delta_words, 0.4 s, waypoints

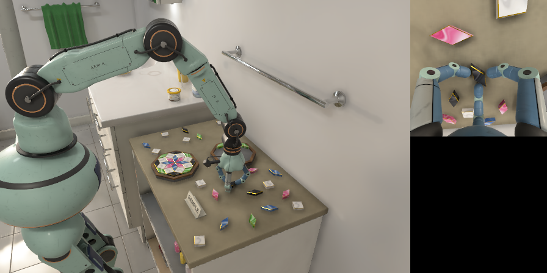R 88 726 879, 0 100 0, 29 0 96, 32, tips 0 -25 133, 21 12 132, -21 12 133. Base. Camera 732, 0 51 86, 100 1 0

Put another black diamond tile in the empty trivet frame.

R right 1 down 3 away 1 tipaway 0 close 2t500503500i498499500m502499500 B500500500
